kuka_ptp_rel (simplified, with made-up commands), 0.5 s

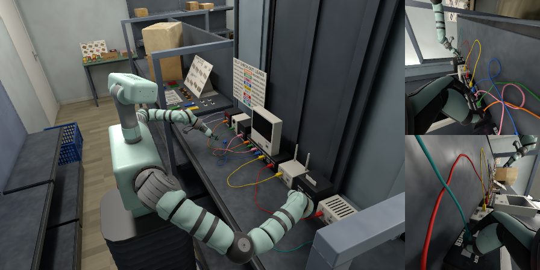R joints 41 50 -33 74 111 -53 -90, 610 -269 44, 71 3 -70, -3 100 1, 4, tips 14 28 105, 14 51 105, 6 38 52. L joints 15 72 -19 130 69 -53 -22, 436 260 115, 67 18 -72, -25 97 1, 14, tips 13 -20 104, 13 -58 105, 5 -36 62. Torso joints 386. Base. Camera -6 -838 882, 27 80 -53, 93 -36 -7

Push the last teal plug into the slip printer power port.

R: PTP_REL {A1 0.43, A2 -0.53, A3 0.03, A4 -1.14, A5 0.28, A6 -0.31, A7 -0.63}
R: GRIP(0.0)
L: PTP_REL {A1 0.07, A2 -0.03, A3 -0.06, A4 -0.09, A5 0.04, A6 0.01, A7 -0.06}
L: GRIP(14.1)
